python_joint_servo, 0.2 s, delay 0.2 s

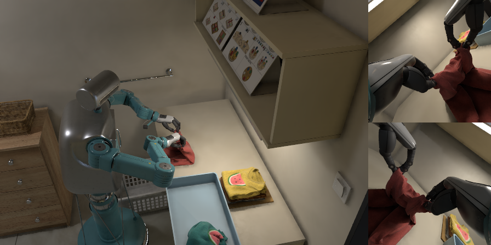R joints 88 30 -102 129 3 -77 92, 491 -6 139, 46 19 -87, 80 32 50, 0, tips 16 43 122, 21 57 124, 4 56 124. L joints 50 52 -62 138 3 -66 65, 490 131 139, 48 -15 -87, -83 26 -50, 2, tips 16 -40 123, 21 -58 125, 4 -57 124. Torso joints 261. Base. Camera 259 -1431 1378, 14 79 -60, 98 -20 -3
right.servo_j([1.537, 0.518, -1.773, 2.245, 0.059, -1.352, 1.613])
right.gripper.move(0.000)
right.move_thumb(0.016, 0.043, 0.122)
right.move_index(0.021, 0.057, 0.124)
right.move_middle(0.004, 0.056, 0.124)
left.servo_j([0.876, 0.915, -1.077, 2.415, 0.051, -1.157, 1.136])
left.gripper.move(0.002)
left.move_thumb(0.016, -0.040, 0.123)
left.move_index(0.021, -0.058, 0.125)
left.move_middle(0.004, -0.057, 0.124)
torso.move(0.261)
base.move(0.000, 0.000, 0.000)

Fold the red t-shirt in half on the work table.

right.servo_j([1.411, 0.513, -1.863, 2.288, -0.246, -1.437, 1.675])
right.move_thumb(0.017, 0.052, 0.118)
right.move_index(0.020, 0.048, 0.121)
right.move_middle(0.004, 0.055, 0.123)
left.servo_j([0.664, 0.952, -1.102, 2.452, -0.314, -1.060, 1.259])
left.gripper.move(0.000)
left.move_thumb(0.016, -0.053, 0.118)
left.move_index(0.021, -0.047, 0.121)
left.move_middle(0.004, -0.054, 0.123)
